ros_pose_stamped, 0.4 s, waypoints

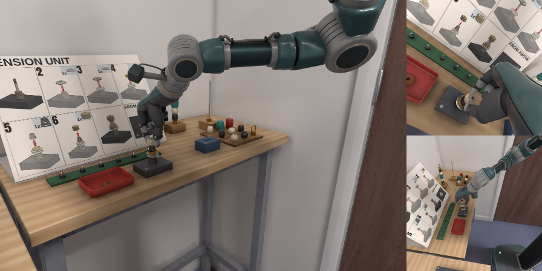R 487 -197 931, 0 0 -100, 98 -19 0, 7, tips 15 30 125, 16 62 125, 7 44 70, -10 42 63, -22 40 57. Base. Camera 26 254 1154, 54 -78 -31, -82 -57 2
pose: {position: {x: 0.4874, y: -0.1975, z: 0.9312}, orientation: {x: 0.773, y: 0.635, z: 0.002, w: 0.000}}
gripper: {position: 0.0075}
thumb: {thumb_x: 0.0147, thumb_y: 0.0304, thumb_z: 0.1248}
index: {index_x: 0.0164, index_y: 0.0616, index_z: 0.1251}
middle: {middle_x: 0.0069, middle_y: 0.0442, middle_z: 0.0703}
ring: {ring_x: -0.0096, ring_y: 0.0421, ring_z: 0.0625}
little: {little_x: -0.0219, little_y: 0.0404, little_z: 0.0569}
base: {forward: 0.0000, left: 0.0000, turn_left: 0.000}

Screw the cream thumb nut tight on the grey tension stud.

pose: {position: {x: 0.4871, y: -0.1968, z: 0.9323}, orientation: {x: 0.773, y: 0.635, z: -0.001, w: -0.005}}
gripper: {position: 0.0143}
thumb: {thumb_x: 0.0140, thumb_y: 0.0260, thumb_z: 0.1247}
index: {index_x: 0.0146, index_y: 0.0667, index_z: 0.1251}
middle: {middle_x: 0.0069, middle_y: 0.0442, middle_z: 0.0685}
ring: {ring_x: -0.0096, ring_y: 0.0421, ring_z: 0.0626}
little: {little_x: -0.0216, little_y: 0.0404, little_z: 0.0561}
base: {forward: -0.0005, left: -0.0003, turn_left: 0.000}
